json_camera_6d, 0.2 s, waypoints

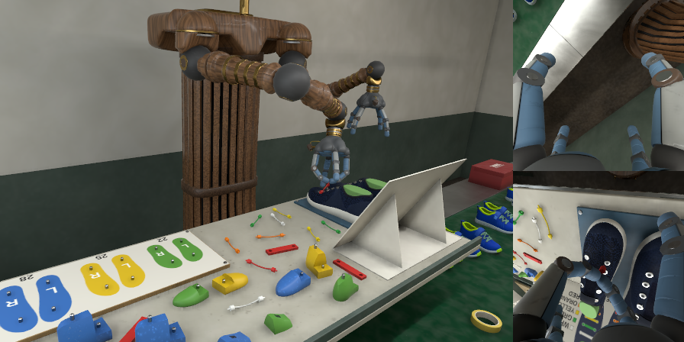R 274 46 1409, -13 98 -12, 99 13 -1, 0, tips 0 -8 163, 131 0 168, 0 9 163, -131 0 169. L 544 -206 1824, -5 95 31, -79 15 -60, 195, tips 0 110 179, 110 0 179, 0 -110 179, -110 0 179. Base. Camera 557, 4 -95 -31
{"right": {"position": [0.274, 0.046, 1.409], "rotation": [-0.002, 0.120, 0.993, 0.992, 0.129, -0.013], "gripper": 0.000, "thumb": [0.000, -0.008, 0.163], "index": [0.131, 0.000, 0.168], "middle": [0.000, 0.009, 0.163], "ring": [-0.131, 0.000, 0.169]}, "left": {"position": [0.544, -0.206, 1.824], "rotation": [0.617, 0.269, -0.740, -0.785, 0.154, -0.600], "gripper": 0.195, "thumb": [0.000, 0.110, 0.179], "index": [0.110, 0.000, 0.179], "middle": [0.000, -0.110, 0.179], "ring": [-0.110, 0.000, 0.179]}, "base": [0.000, 0.000, 0.000]}

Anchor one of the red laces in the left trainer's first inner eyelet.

{"right": {"position": [0.275, 0.049, 1.412], "rotation": [-0.003, 0.120, 0.993, 0.992, 0.128, -0.013], "gripper": 0.000, "thumb": [0.000, -0.006, 0.161], "index": [0.131, 0.000, 0.168], "middle": [0.000, 0.004, 0.160], "ring": [-0.131, 0.000, 0.169]}, "left": {"position": [0.544, -0.206, 1.824], "rotation": [0.617, 0.269, -0.739, -0.785, 0.154, -0.600], "gripper": 0.195, "thumb": [0.000, 0.110, 0.179], "index": [0.110, 0.000, 0.179], "middle": [0.000, -0.110, 0.179], "ring": [-0.110, 0.000, 0.179]}, "base": [0.000, 0.000, 0.000]}
